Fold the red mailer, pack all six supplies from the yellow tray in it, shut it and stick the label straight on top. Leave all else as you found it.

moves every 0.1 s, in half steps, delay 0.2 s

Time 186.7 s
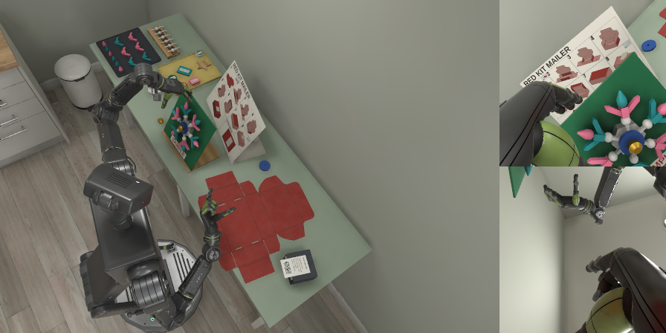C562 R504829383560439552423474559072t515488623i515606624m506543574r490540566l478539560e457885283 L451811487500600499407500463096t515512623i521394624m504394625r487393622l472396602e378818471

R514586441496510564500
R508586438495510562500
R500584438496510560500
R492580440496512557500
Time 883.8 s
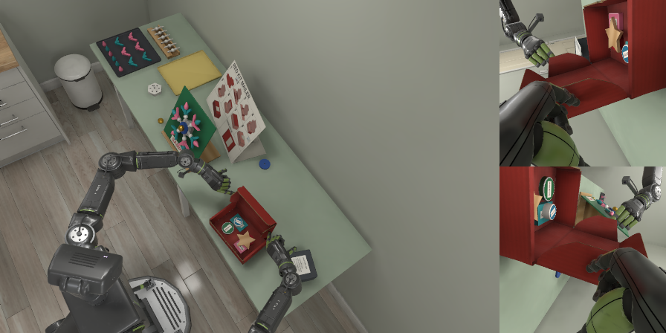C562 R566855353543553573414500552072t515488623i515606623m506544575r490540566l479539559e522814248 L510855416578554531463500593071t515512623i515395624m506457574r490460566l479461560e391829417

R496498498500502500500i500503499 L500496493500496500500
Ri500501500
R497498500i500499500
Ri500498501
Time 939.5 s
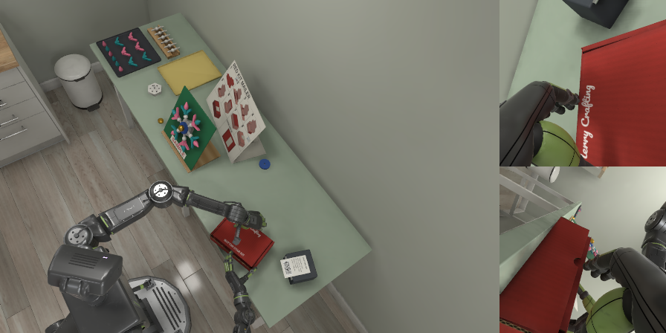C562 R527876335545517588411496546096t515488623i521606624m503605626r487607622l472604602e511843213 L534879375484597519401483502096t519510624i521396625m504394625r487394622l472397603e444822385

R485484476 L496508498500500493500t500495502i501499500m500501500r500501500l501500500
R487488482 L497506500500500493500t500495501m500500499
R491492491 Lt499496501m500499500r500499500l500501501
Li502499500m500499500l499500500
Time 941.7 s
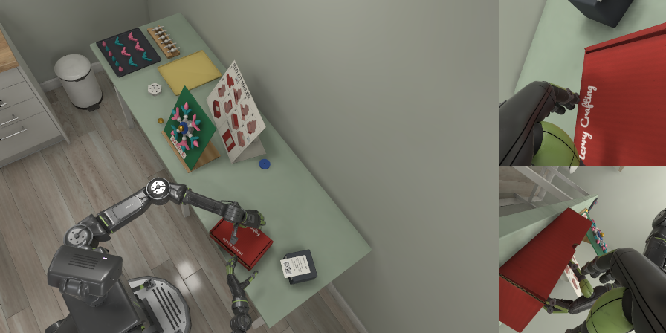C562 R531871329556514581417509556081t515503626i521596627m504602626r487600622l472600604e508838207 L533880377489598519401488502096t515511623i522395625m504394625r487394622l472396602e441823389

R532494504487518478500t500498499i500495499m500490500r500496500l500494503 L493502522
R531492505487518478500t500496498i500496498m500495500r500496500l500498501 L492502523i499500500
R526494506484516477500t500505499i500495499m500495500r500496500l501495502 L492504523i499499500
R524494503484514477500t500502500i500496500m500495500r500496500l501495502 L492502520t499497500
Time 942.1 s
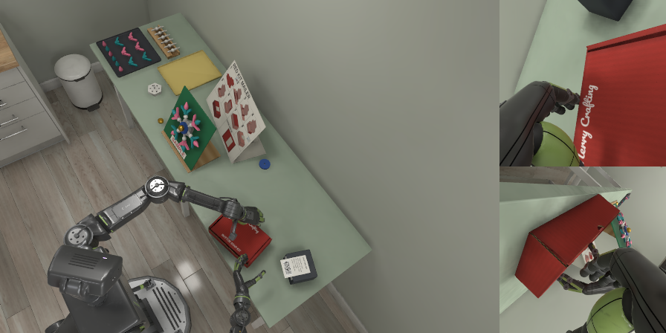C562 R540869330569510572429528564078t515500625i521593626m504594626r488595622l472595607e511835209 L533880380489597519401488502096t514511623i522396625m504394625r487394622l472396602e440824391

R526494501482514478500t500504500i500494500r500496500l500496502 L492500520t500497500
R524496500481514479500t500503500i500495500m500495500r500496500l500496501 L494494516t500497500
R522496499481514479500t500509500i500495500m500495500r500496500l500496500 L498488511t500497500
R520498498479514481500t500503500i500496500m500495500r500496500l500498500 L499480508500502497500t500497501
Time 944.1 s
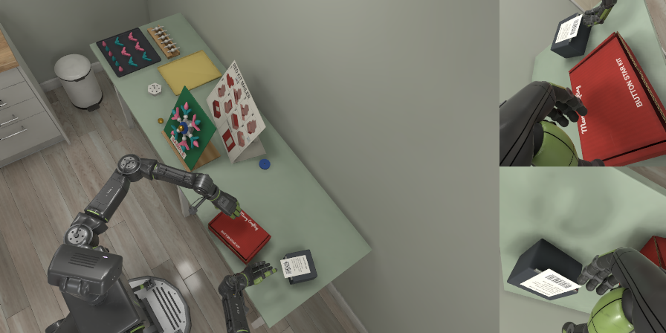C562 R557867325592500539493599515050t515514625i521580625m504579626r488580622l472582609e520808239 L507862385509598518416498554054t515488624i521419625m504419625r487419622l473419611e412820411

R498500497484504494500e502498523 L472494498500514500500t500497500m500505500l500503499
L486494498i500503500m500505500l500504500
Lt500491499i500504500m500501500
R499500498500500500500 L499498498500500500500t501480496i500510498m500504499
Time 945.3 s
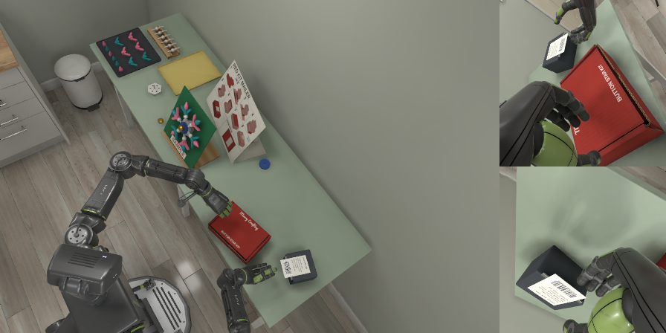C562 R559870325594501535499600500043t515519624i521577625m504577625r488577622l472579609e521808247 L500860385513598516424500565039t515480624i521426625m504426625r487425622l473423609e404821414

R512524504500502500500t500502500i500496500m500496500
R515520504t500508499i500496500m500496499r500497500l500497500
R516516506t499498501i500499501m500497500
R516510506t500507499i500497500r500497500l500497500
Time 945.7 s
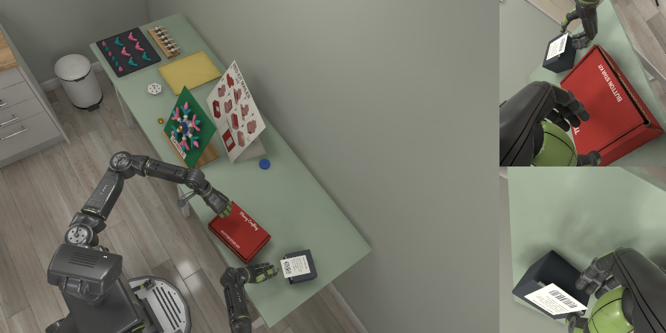C562 R562876326594501533499600500033t515525624i521571625m504573625r488573622l472575609e521812250 L500860385513598516424500565039t515480624i521426625m504426625r487425622l473423609e404821414

R516508506t500497500i500501500m500500501l500498500
R516506506t501505499i500497499m500499500
R516502506t500497501i501500500m499500500
R515500504t500503500i500497500m500499500r500499500l500499500
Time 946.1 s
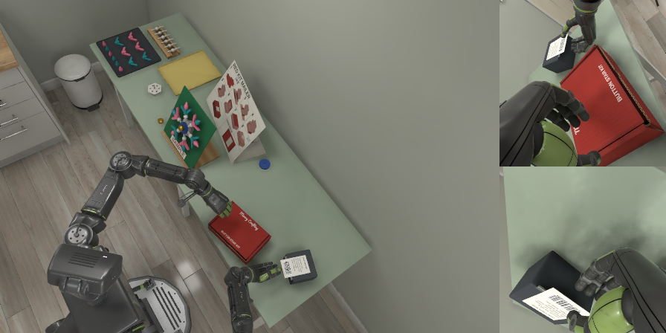C562 R566879328594500533500600500029t515527623i521570625m504571625r488570622l472572609e522814251 L500860385513598516424500565039t515480624i521426625m504426625r487425622l473423609e404821414

R515498504t500497501i500501501
R513498505t500505499i500497500m500497500
R511498505t500498501i500501500m500498500
R507498503i500501500
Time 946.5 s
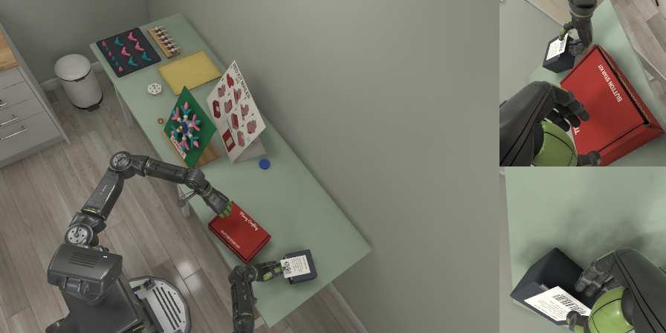C562 R570879329594501533499600500027t515527624i521569625m504570625r488569622l472571609e522815253 L500860385513598516424500565039t515480624i521426625m504426625r487425622l473423609e404821414

Ri500501500
Rt500498500
hold
R499498498500502500500
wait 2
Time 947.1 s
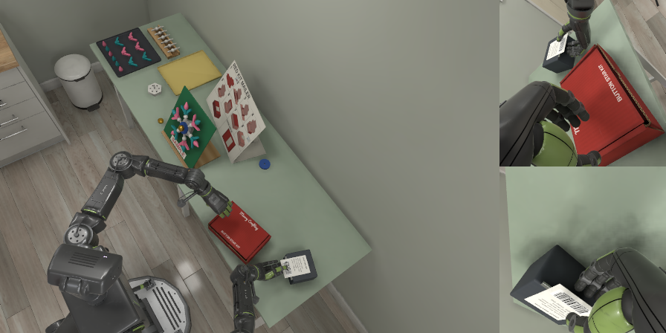C562 R571880330594501533499600500028t515525625i521569625m504568625r488569622l472571609e522815253 L500860385513598516424500565039t515480624i521426625m504426625r487425622l473423609e404821414

hold
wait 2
R499498496
hold
hold
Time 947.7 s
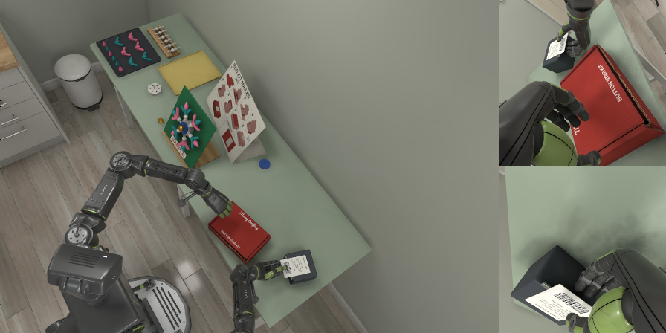C562 R571880330595501533499600500029t515525624i521569625m504568625r488569622l472571609e522815254 L500860385513598516424500565039t515480624i521426625m504426625r487425622l473423609e404821414

R497496500t500502500i500499500m500499500r500498500l500498500
Rt500505500i500495500m500495500r500495500l500495500
Rt500505500r500495500l500495500
Rt500505500i500495500m500495500r500494500l501494500
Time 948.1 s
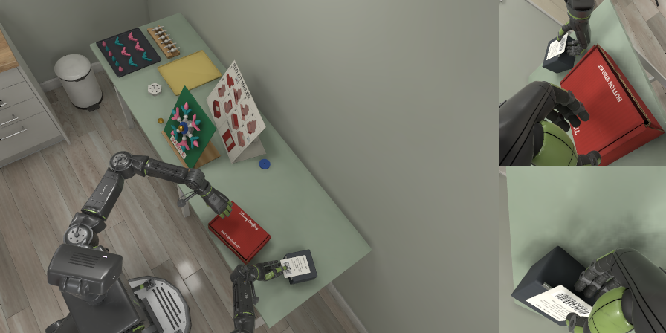C562 R571879329595501532499600500027t515526624i521568625m504568625r488568622l472570609e522815253 L500860385513598516424500565039t515480624i521426625m504426625r487425622l473423609e404821414

Rt500504500i500495500m500495500r500494500l501494500
Rt500504500i500495500m500495500r500494500l500494500
Rt500505500i500495500m500495500r500494500l500494500
Rt500505500i500495500m500495500r500494500l500494500
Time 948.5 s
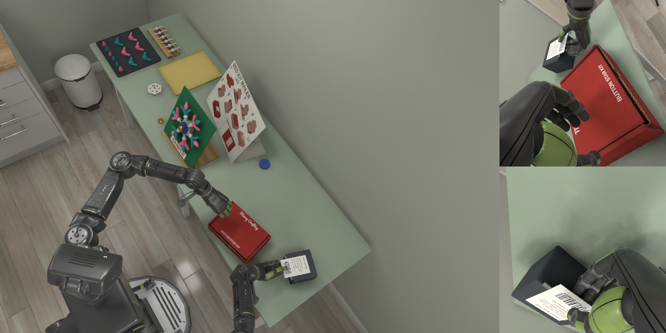C562 R571879329595501533499600500014t515532625i521561625m504561625r488560622l473562609e522815253 L500860385513598516424500565039t515480624i521426625m504426625r487425622l473423609e404821414

Rt500505500i500495500m500495500r500494500l500494500
Rt500505500i500495500m500495500
Rt500505500i500495500m500495500
Rt500503500i500498500m500499500
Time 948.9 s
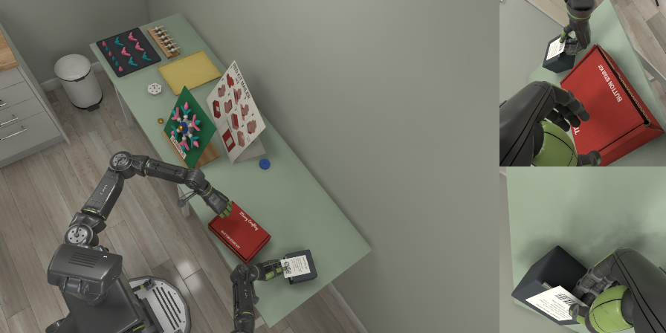C562 R571879329595501533499600500002t515538625i521555626m504555626r488553622l472554610e522815253 L500860385513598516424500565039t515480624i521426625m504426625r487425622l473423609e404821414

Rt500506498i499497499m500499499r500496500l500496500
Rt501512495i499495497m500497498
Rt501514494i499493496m500495497
hold
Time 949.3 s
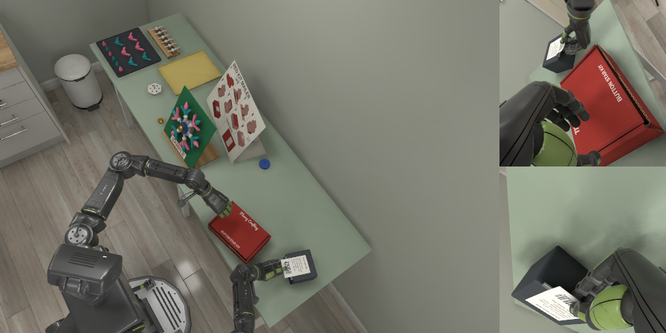C562 R571879329595501533499600500000t515540625i521553626m504553626r488550622l472551610e522815253 L500860385513598516424500565039t515480624i521426625m504426625r487425622l473423609e404821414

R497496500i500492497
R497490500499500506500m501495498
R499486498499500508500
R499482498498500511500
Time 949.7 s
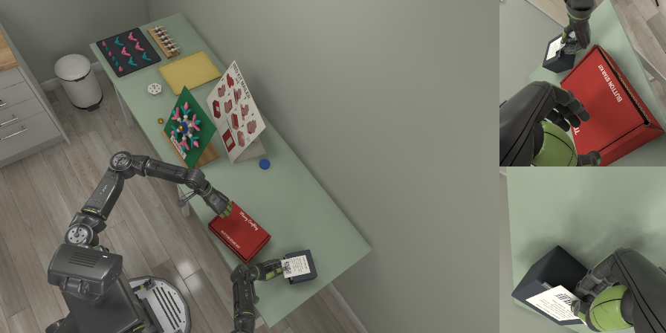C562 R571879329595501533499600499000t515542624i521553625m503553625r488548622l472549610e522815253 L500860385513598516424500565039t515480624i521426625m504426625r487425622l473423609e404821414

R499480498498500514500
R500480500496500515500
R500478500496500515500e495476503
R500478500498500514500e495476503
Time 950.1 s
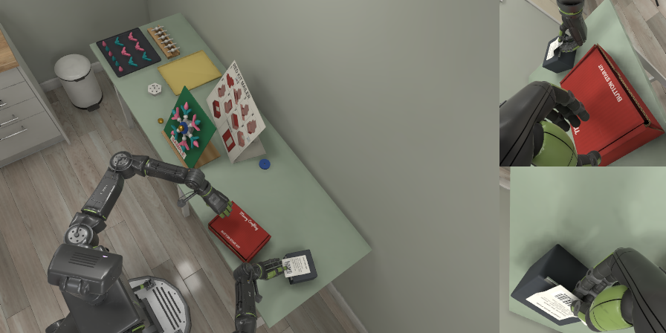C562 R572876330594511533489599498000t515542624i521552625m504553625r488548622l472549610e521812252 L500860385513598516424500565039t515480624i521426625m504426625r487425622l473423609e404821414

R500478500498500511500
R504476499496500512500
R504478499496500512500
R503476500499500513500
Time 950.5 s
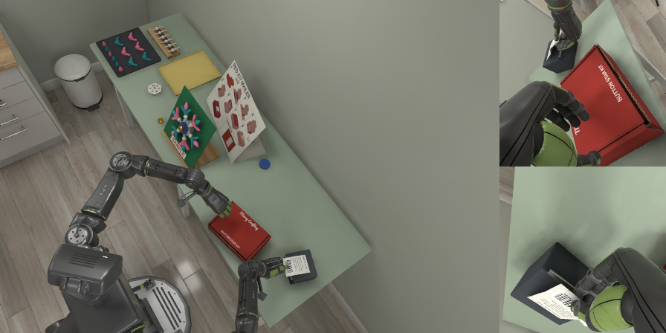C562 R572873330592521532480598495000t515542624i521552625m504552625r488548622l472549610e520807252 L500859385514598516424500565039t515480624i521426625m504426625r487425622l473423609e404821414

R502478499498500511500
R502476499497500510500
R500474500499500508500
R500472500499500508500
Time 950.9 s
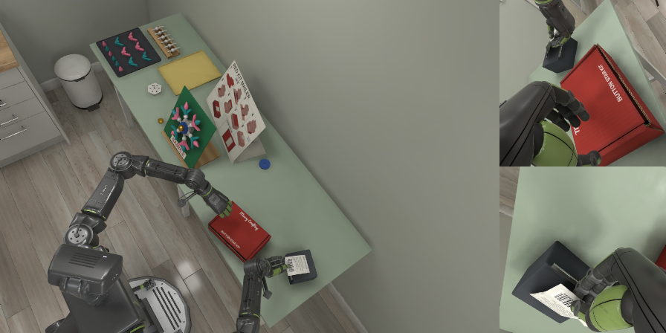C562 R573869330590530532471595493000t515542624i521552625m504552625r488548622l472549610e520804251 L500860385513598516424500565039t515480624i521426625m504426625r487425622l473423609e404821414

R500474497
R497476500500500503500
R494476499
R494478499
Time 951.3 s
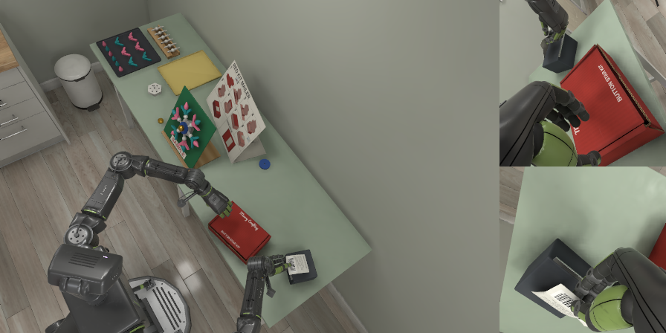C562 R573864330588535532466594492000t515542624i521552625m504552625r488548622l472549610e519802251 L500860385513598516424500565039t515480624i521426625m504426625r487425622l473423609e404821414

R494482499
R494484499
hold
R496494498
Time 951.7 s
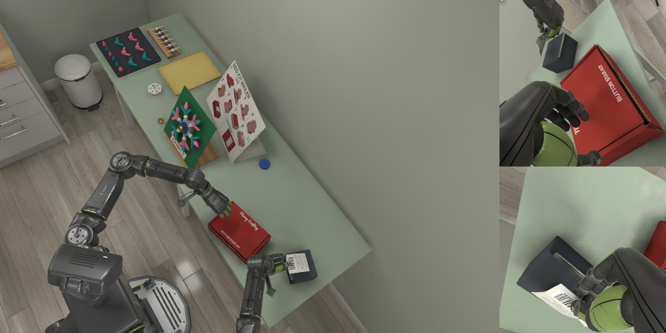C562 R572860330588535532466594492000t515542624i521552625m504552625r488548622l472549610e519801251 L500860385513598516424500565039t515480624i521426625m504426625r487425622l473423609e404821414

hold
hold
hold
R493498500t501512496m500494497 L501498502
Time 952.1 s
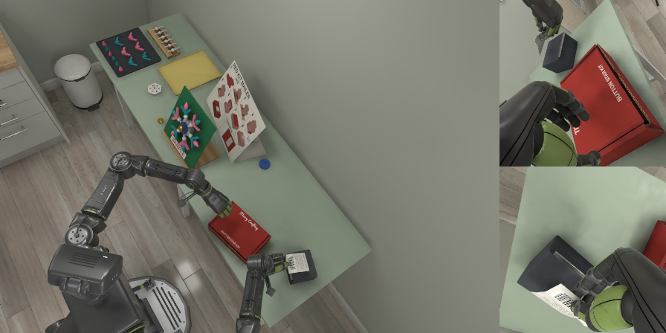C562 R572859330588535532466594492000t515542624i521552625m504552625r488548622l472549610e519800250 L500860385513598516424500565039t515480624i521426625m504426625r487425622l473423609e404821414

R486500505499496498500 L502500503
R477498509500494497500e498492504 L503500505500502500500
R470496514502492499500 L506500508r500501500
R463498517500490500500 L511500512
R456500521500488500500 L514500512500502500500
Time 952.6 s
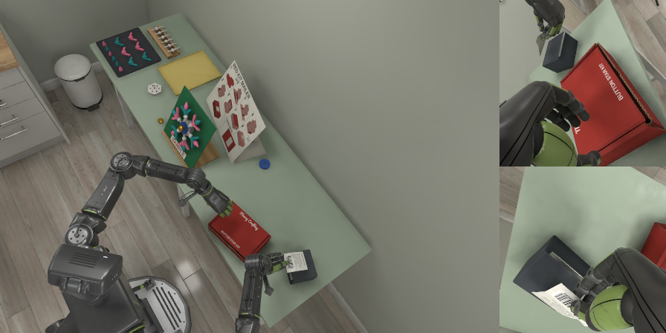C562 R569859331588534534467594491000t515542624i521552625m503552625r488548622l472549610e519799250 L501860386513598516424500565039t515480624i521426625m504426625r487425622l473423609e405822414

R453500524500486500500 L516500516
R452500522500486500500 L517500517500502500500t500499500
R453500521500486500500 L517498517i500501500
R456500521500488500500 L516498513500502500500
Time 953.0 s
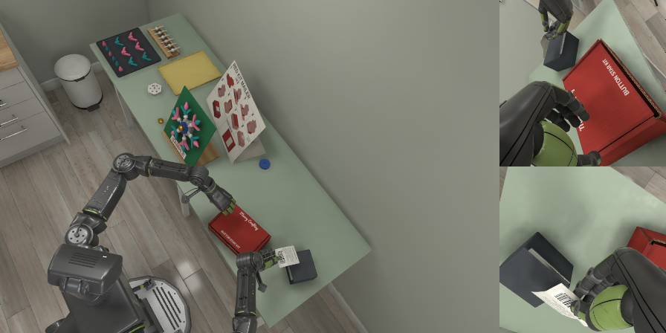C562 R560859336584534541468594489000t515542624i521552625m503552625r488548622l472549610e518798251 L504860389513598515425500566040t515480624i521426625m504426625r487425622l473423609e408822413

R456500521501488502500e498492514 L516498513
R455500520501486502500e496492512 L516500513502502499500l500501500
R458498520500486500500 L516500513m500501500
R459500519500488500500 L515502514500502500500
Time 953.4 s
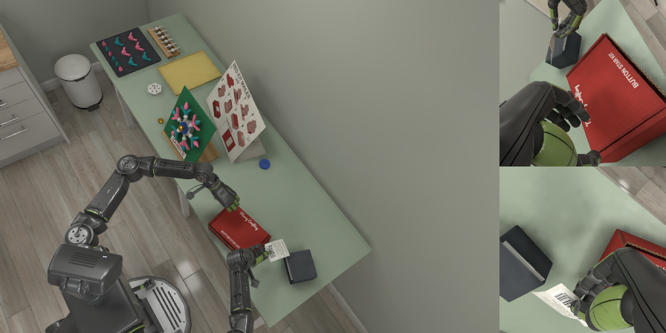C562 R551860341580534549468594486000t515542624i521552625m503552625r488548622l472549610e518797253 L508861393513598515426500567038t515480624i521427625m504426625r487425622l473423609e412823411

R462498522500488500500 L515500514
R463502524500488500500 L514504512
R463502524500488500500 L515502511
R463502521500488500500 L516500508r500501500
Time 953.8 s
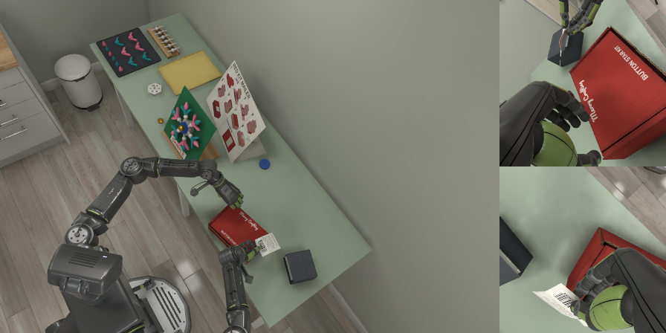C562 R542860346575534557470594483000t515542624i521552625m503552625r488548622l472549610e517796256 L512861396514598515427500568038t515480624i521427625m504427625r487425622l473424609e415823410

R465500520500488500500 L515500507
R466500522500488500500 L515502507e517496490
R466502522500488500500 L513502508
R465506523500488500500e495498523 L513502505
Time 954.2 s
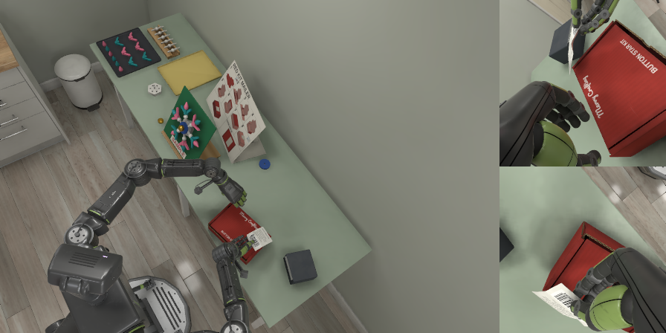C562 R534861352569535563472594480000t515542624i521552625m503552625r488548622l472549610e517797260 L515862399514598515427500568038t515480624i521427625m504427625r487426622l473424609e419824408

R466504522500490500500 L513502505t501495500i500502500m500501500
R466504522500490500500 L513504505t501500500i499500500m500499500
R468504520500490500500 L513504505i500501500m500500501
R473504517502490499500 L515504507t500502500l500501500
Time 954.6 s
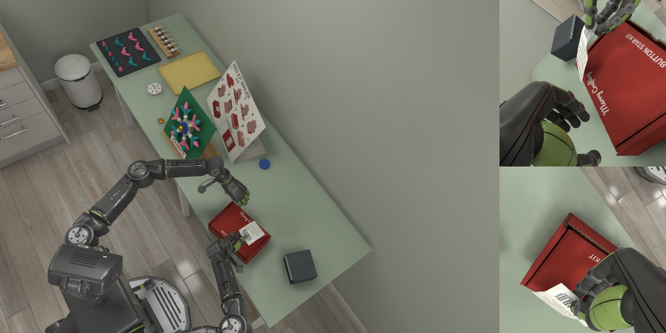C562 R527862357564535569473594477000t515542624i521552625m503552625r488548622l472549610e516796264 L519863401514598515427500568036t515479624i521427625m504427625r487426622l473424609e422823406

R478504513 L516502508m500501500
R482504513500496500500 L514502510
R485504510500496500500 L512500506
R489502508500496500500 L511500505
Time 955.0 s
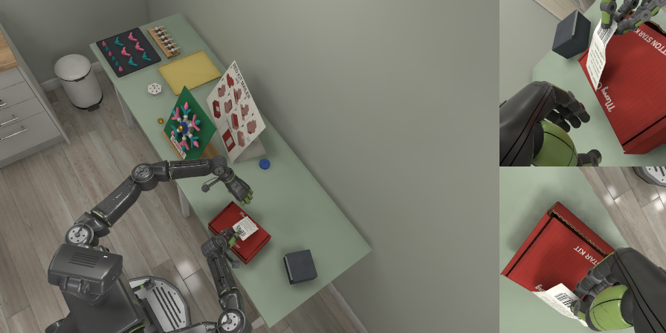C562 R521863362560534573475594476000t515542624i521552625m503552625r488548622l472549610e515797268 L522865403514598515427500568037t515479624i521428625m504427626r487426622l473425609e427824403

R491500504 L508500501
R494498502500498500500 L504500499
hold
L499498498
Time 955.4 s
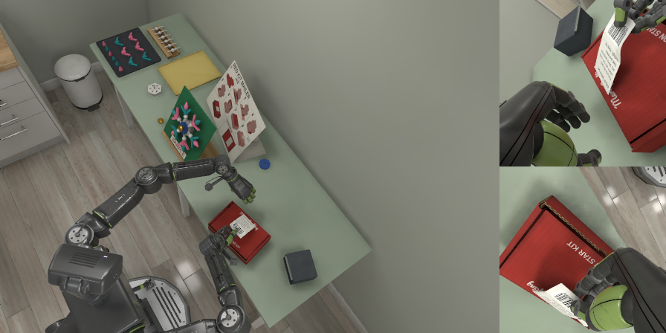C562 R519864364558534574476594475000t515542624i521552625m503552625r488548622l472549610e515798270 L525865404514598515427500568036t515479624i521428625m504428625r487426622l473425609e430824400

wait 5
L499496496
hold
hold
hold
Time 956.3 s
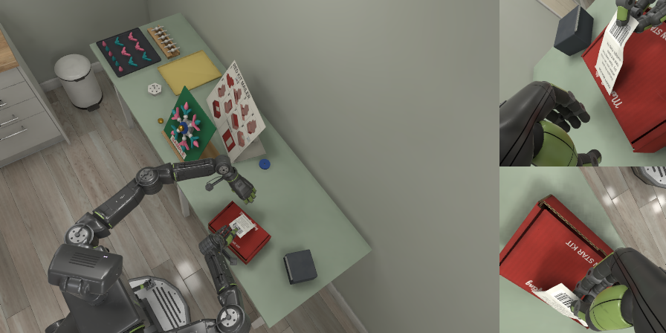C562 R518864364557535574476594475000t515542624i521552625m503552625r488548622l472549610e515798270 L526866404514598515427500568036t515479624i521428625m504428625r487426622l473425609e431824400

R499498498500498500500
R500500497
R500500497499496498500
R501502494498494497500
R501504494498494497500
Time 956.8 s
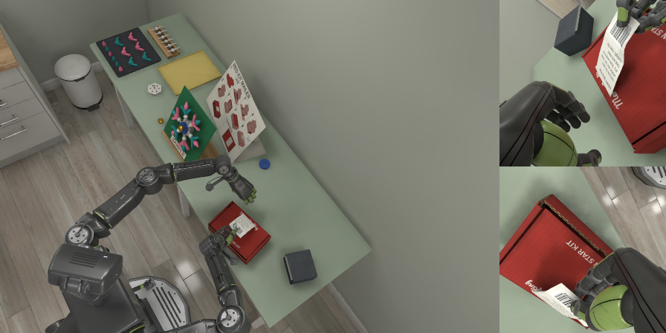C562 R518864364557535575476594475000t515542624i521552625m503552625r488548622l472549610e515798270 L526865404514598515427500568036t515479624i521428625m504428625r487426622l473425609e431824399

R501506494499494498500
R501506494499496498500
R499506496
R498506497
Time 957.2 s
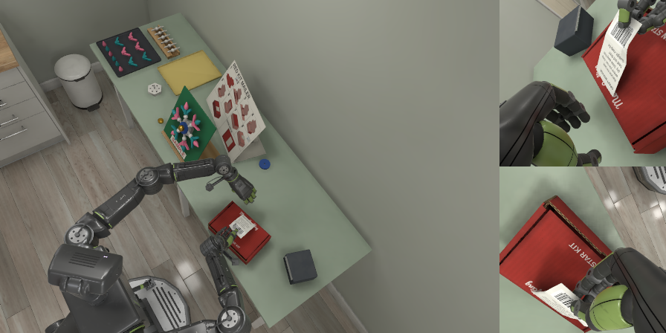C562 R519866364554535577479594472000t515542624i521552625m503552625r488548622l472549610e515798269 L526865404514598515427500568036t515479624i521428625m504428625r487426622l473425609e431824399

R497504500498500501500
R497504500496500505500
R496506498495502506500
R496506498493502507500
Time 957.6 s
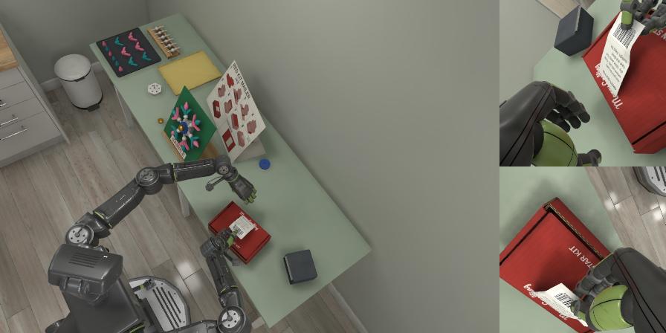C562 R519867363553535577479594471000t515542624i521552625m503552625r488548622l472549610e515799270 L526865404514598515427500568036t515479624i521428625m504428625r487426622l473425609e431824399

R497506500492502506500
R497506500492502506500
R496504498492502506500
R496502498495502506500
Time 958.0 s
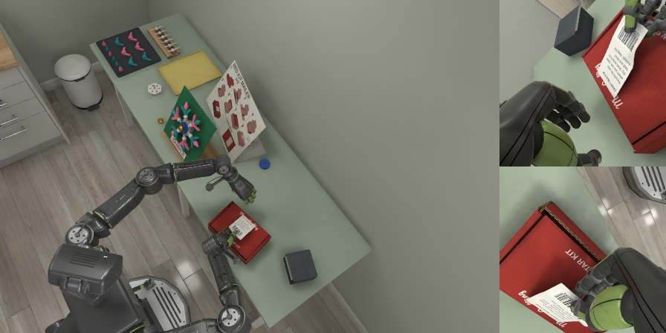C562 R518869363552542574474591467000t515542624i521552625m503552625r488548622l472549610e515800271 L526865404514598515427500568036t515479624i521428625m504428625r487426622l473425609e431824399

R497500500498502504500
R499500498498502501500
hold
hold
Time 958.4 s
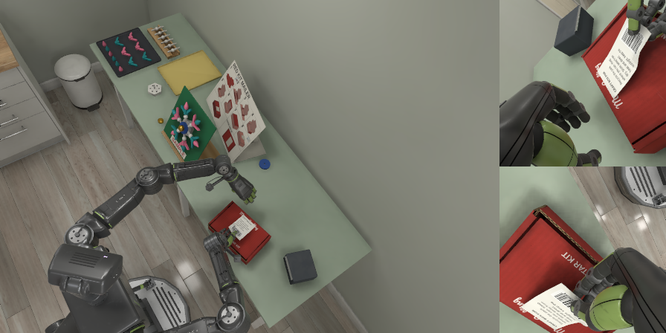C562 R518870363552547572470588464000t515542624i521552625m503552625r488548622l472549610e515800272 L526865404514598515427500568036t515479624i521428625m504428625r487426622l473425609e431824399

hold
L501500487499500498500
R498496497 L504502475499498498500
R497496495 L511504460499494498500
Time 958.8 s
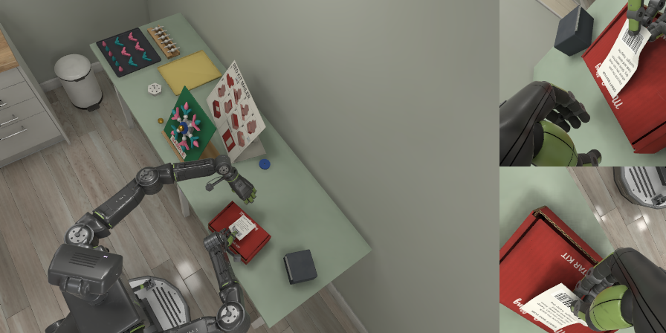C562 R518871363552547571470588463000t515542624i521552625m503552625r488548622l472549610e515800273 L526865404514598515427500568036t515479624i521428625m504428625r487426622l473425609e431824399

R494498495 L517504451499490498500
R495498496 L518506446498490497500
R496498498 L518506446498492497500e507500493
R496498498 L516508450498492497500
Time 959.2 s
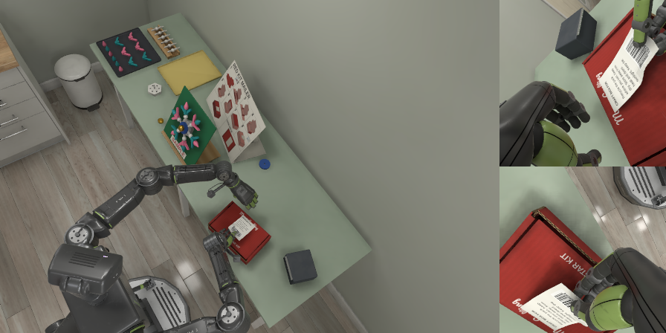C562 R517871363552547571470588463000t515542624i521552625m503552625r488548622l472549610e515800273 L528867397514598515424501565036t515479624i521428625m504428625r487426622l473425609e431825399

R496498498 L514506454498492497500r500501500
L508512463499494498500t500495500i500502500m500501500
L504514470t500498500i500501500r500502500l500502500
L501516477t500495499i500503499m500502499
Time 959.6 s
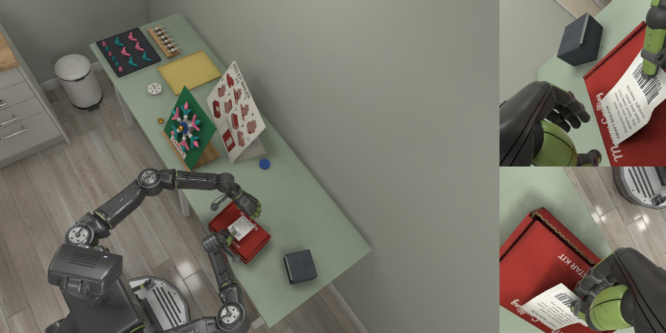C562 R517871363552547571470588463000t515542624i521552625m503552625r488548622l472549610e515800273 L532869386515598514420504560036t515479624i521428625m504428625r487427622l473425609e432825398

L499516481t499501500i500500501m500501500l500501500
Rt500512496i499491497m501494497 L498516487500498500500i500499500
L497514492
L495510493
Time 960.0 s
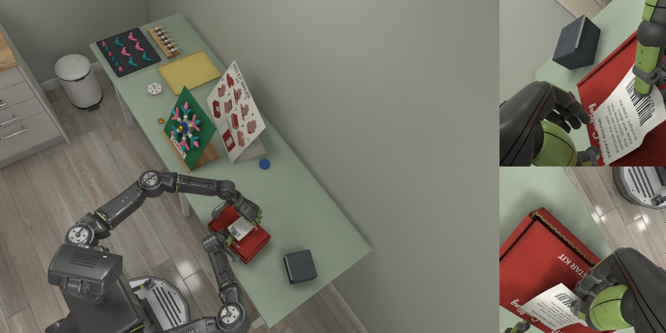C562 R517871363552547571470588463000t515542624i521552625m503552625r488548622l472549610e515800273 L533873381515598514420504559030t515475624i521430625m504429625r488428622l472427609e433827398

L497508495
L496508498
L496510498
L496508498
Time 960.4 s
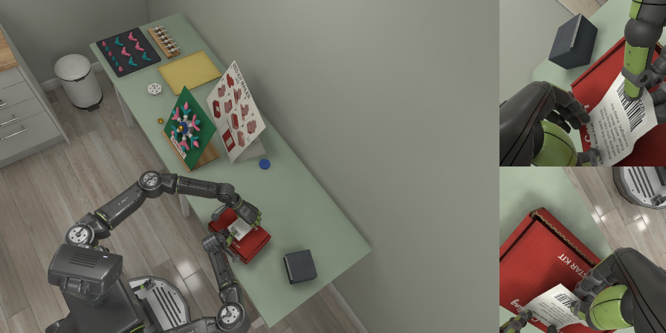C562 R517871363552547571470588463000t515541624i521552625m504552625r488548622l472549610e515800273 L533875380515598514419504558033t515477624i521429625m504429625r488429622l472427609e433828398

L496508498
hold
L499508498t502501501
hold
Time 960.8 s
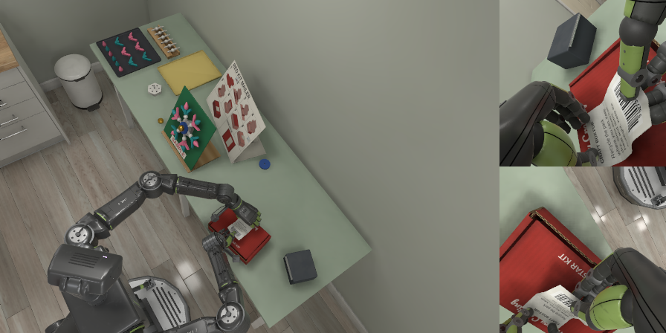C562 R517871363552547571470588463000t515541624i521552625m504552625r488548622l472549610e515800273 L533876380515598514419504558032t514477624i521429625m504429625r488429622l472427609e432829398

L497508500t502501501
Rt500510497i499494498m501496498
R499494498t500503499i500498499m500499499
Rt500499500i500501500m500501500r500501500l500501500
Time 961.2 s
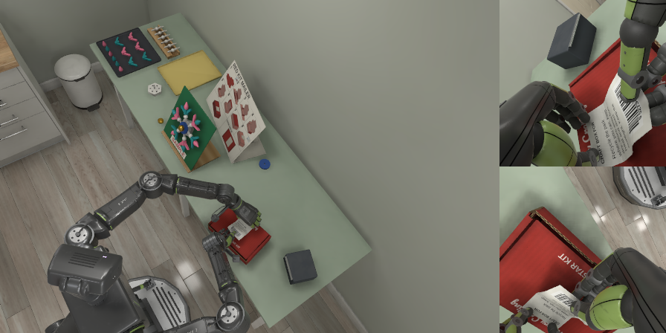C562 R517871363552547571470588463000t515541624i521552625m504552625r488548622l472549610e515800273 L533876380515598514419504558033t514477624i521429625m504429625r488429622l472427609e433829398

R498492497t500497500i500503500m500503500r500503500l500503500
R497492495t500499500i500501500m500500499r500501500l500501500 Lt502502500
R494492492t500498500i500501500m500501500r500503500l500503500
R491492487t500495500i500504499m500504499r500508500l500506500
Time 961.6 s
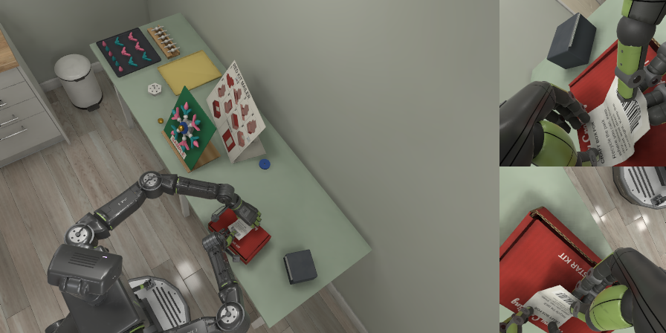C562 R517870363552547571470588463000t515540625i521554626m504554626r488549622l472551609e515800273 L533876380515598514419504558032t514477624i521429625m504429625r488429622l472427609e433829398

R487492482t500492500i500508499m500509500r500512500l500514500e500488493 Lt502502501
R484494482t500496500i499505499m500506499r500508500l500507500e499488491
R483492483t500496500i499505499m500506499r500507500l500507500 Lt499502501
R481492479t500496500i499504498m500504499r500505500l501505500
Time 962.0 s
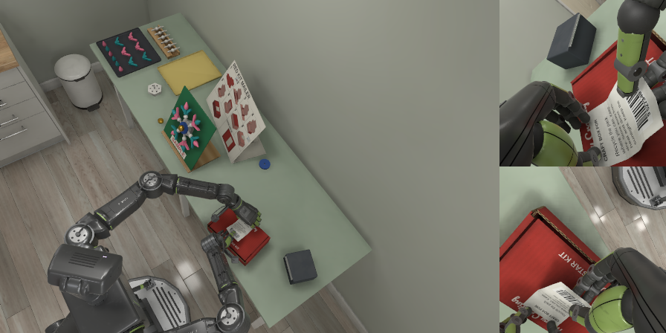C562 R515869361552547571470588463012t515535625i522561626m504561626r488557622l472558610e515798272 L533876379515598514419504558032t517477624i521429625m504429625r488429622l472427609e433829398

R484488474 Lt497503500
R486486470t500497500i500504499m500501500r500503500l500504500
R485484469t500498500m500499501
R484482467t500497500i501503501m500501501r500504500l500503500 Lt498502501
